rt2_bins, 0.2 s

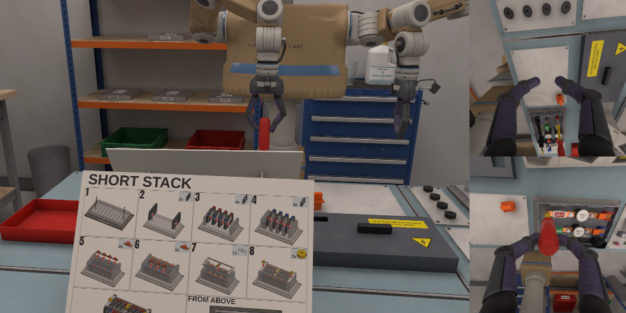R 389 -39 233, 0 -1 -100, 4 -100 1, 23, tips 0 -19 145, 0 20 146. L 347 332 226, 0 0 -100, 100 0 0, 24, tips 0 20 146, 0 -20 146. Base. Camera 1551 25 537, -94 -12 -32, -13 99 1

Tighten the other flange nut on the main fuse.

0 128 128 125 128 128 128 239 128 128 128 128 128 128 128 128 128 128 128 128 206 128 128 128 128 128 128 128 128 128
